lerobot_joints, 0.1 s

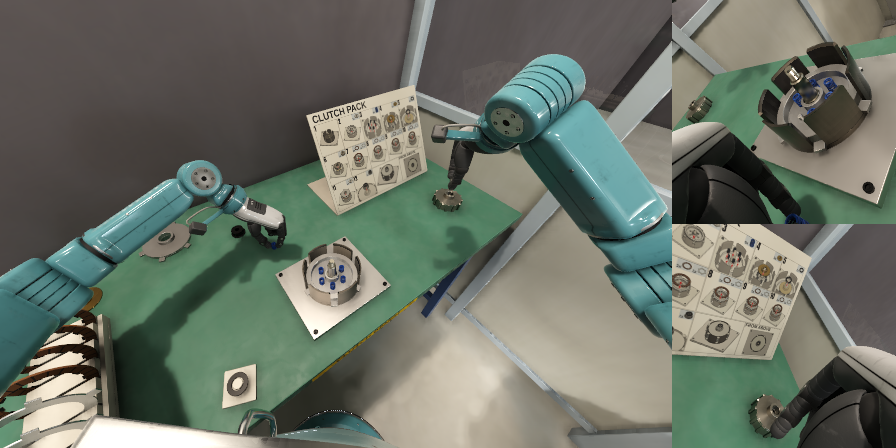R joints 69 30 -44 106 34 -106 54, 557 -190 248, 4 -1 -100, 98 -17 4, 9, tips 15 30 125, 15 63 126, 6 44 74. L joints 50 43 -45 90 85 -74 -48, 488 200 70, -1 0 -100, -20 98 0, 2, tips 15 -35 125, 16 -58 126, 6 -44 69. Torso joints 341. Base. Camera 136 8 546, 67 7 -74, 10 -100 0
{"right_j1.pos": 69.2, "right_j2.pos": 30.4, "right_j3.pos": -44.4, "right_j4.pos": 106.2, "right_j5.pos": 34.3, "right_j6.pos": -105.9, "right_j7.pos": 53.8, "right_grip.pos": 9, "right_thumb_x.pos": 14.8, "right_thumb_y.pos": 29.8, "right_thumb_z.pos": 124.7, "right_index_x.pos": 15.5, "right_index_y.pos": 63.3, "right_index_z.pos": 125.8, "right_middle_x.pos": 6.2, "right_middle_y.pos": 43.9, "right_middle_z.pos": 74.0, "left_j1.pos": 50.1, "left_j2.pos": 42.8, "left_j3.pos": -44.7, "left_j4.pos": 90.4, "left_j5.pos": 85.3, "left_j6.pos": -74.0, "left_j7.pos": -48.2, "left_grip.pos": 2, "left_thumb_x.pos": 15.4, "left_thumb_y.pos": -34.5, "left_thumb_z.pos": 124.7, "left_index_x.pos": 16.1, "left_index_y.pos": -58.2, "left_index_z.pos": 126.1, "left_middle_x.pos": 6.5, "left_middle_y.pos": -44.1, "left_middle_z.pos": 68.7, "t1.pos": 340.6, "forward.pos": 0.0, "left.pos": 0.0, "turn_left.pos": 0.0}

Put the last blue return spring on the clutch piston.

{"right_j1.pos": 69.1, "right_j2.pos": 30.4, "right_j3.pos": -44.4, "right_j4.pos": 106.2, "right_j5.pos": 34.4, "right_j6.pos": -105.8, "right_j7.pos": 53.8, "right_grip.pos": 9, "right_thumb_x.pos": 14.7, "right_thumb_y.pos": 29.9, "right_thumb_z.pos": 124.7, "right_index_x.pos": 15.0, "right_index_y.pos": 63.4, "right_index_z.pos": 125.8, "right_middle_x.pos": 6.1, "right_middle_y.pos": 43.9, "right_middle_z.pos": 74.1, "left_j1.pos": 52.9, "left_j2.pos": 38.2, "left_j3.pos": -46.5, "left_j4.pos": 93.8, "left_j5.pos": 81.9, "left_j6.pos": -74.8, "left_j7.pos": -40.4, "left_grip.pos": 0, "left_thumb_x.pos": 16.0, "left_thumb_y.pos": -39.3, "left_thumb_z.pos": 123.5, "left_index_x.pos": 16.8, "left_index_y.pos": -53.4, "left_index_z.pos": 124.8, "left_middle_x.pos": 6.4, "left_middle_y.pos": -44.0, "left_middle_z.pos": 69.1, "t1.pos": 340.6, "forward.pos": 0.0, "left.pos": -0.2, "turn_left.pos": 0.0}
